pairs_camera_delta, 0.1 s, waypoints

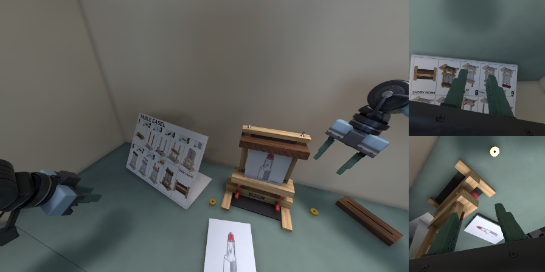R 379 81 440, -29 82 49, 56 57 -60, 54. L -326 168 419, 16 42 90, -84 -42 34, 30. Base. Camera 545, 0 -86 -52

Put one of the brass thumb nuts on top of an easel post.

R: position x=+18 y=+86 z=+46 rotation rx=+3.4 ry=-12.5 rz=-18.7 | L: position x=+0 y=+0 z=+0 rotation rx=-0.3 ry=+0.2 rz=-0.6 | base forward=+0 left=+0 turn_left=+0.0
